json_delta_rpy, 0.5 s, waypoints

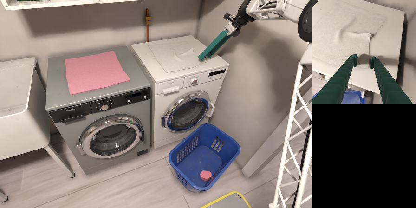R 1062 -326 900, 49 10 -87, 21 -98 0, 54. Camera 151 467 1518, 65 -29 -70, -39 -92 3

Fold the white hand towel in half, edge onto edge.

{"arm": {"position": {"x": 0.1, "y": 0.7, "z": -17.3}}}
